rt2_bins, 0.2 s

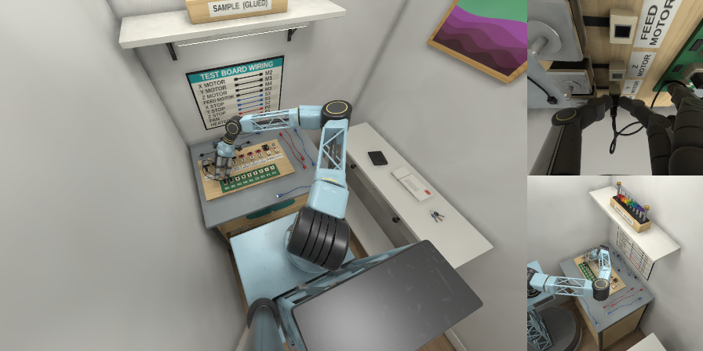R 669 205 59, -7 53 -84, -100 -1 8, 8, tips 0 -16 175, 30 95 176, 0 15 178, -30 108 171. Base. Camera 5 177 896, 50 -20 -84, -37 -93 0

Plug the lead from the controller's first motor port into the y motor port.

0 128 128 128 128 128 128 255 128 128 128 128 129 127 128 129 129 128 128 128 128 128 128
